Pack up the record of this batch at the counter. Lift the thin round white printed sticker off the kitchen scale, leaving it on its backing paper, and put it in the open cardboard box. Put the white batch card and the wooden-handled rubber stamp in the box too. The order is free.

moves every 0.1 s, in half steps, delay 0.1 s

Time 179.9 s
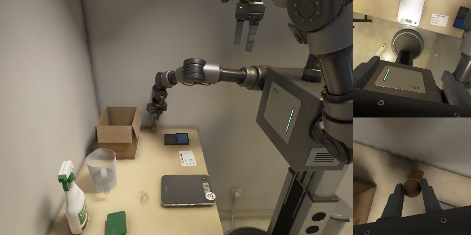C528 R471659542483595526585500553030e521566482 L554533434500600500496500600110e573498375

hold
hold
hold
R501480494498496498500
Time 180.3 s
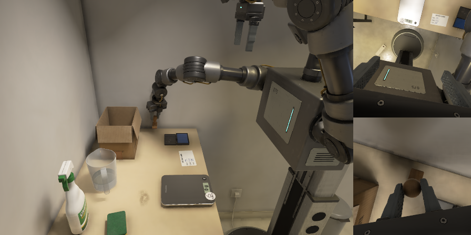C528 R471659541484595526585500553030e521566482 L554533434500600500496500600110e573498375

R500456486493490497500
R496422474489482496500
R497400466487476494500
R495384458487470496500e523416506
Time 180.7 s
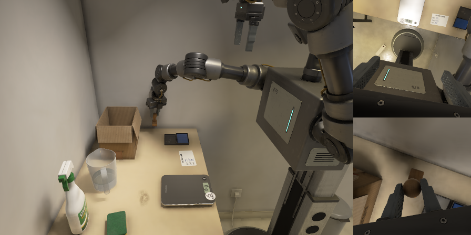C528 R470648538484597520580501560030e523556482 L554533434500600500496500600110e573498375

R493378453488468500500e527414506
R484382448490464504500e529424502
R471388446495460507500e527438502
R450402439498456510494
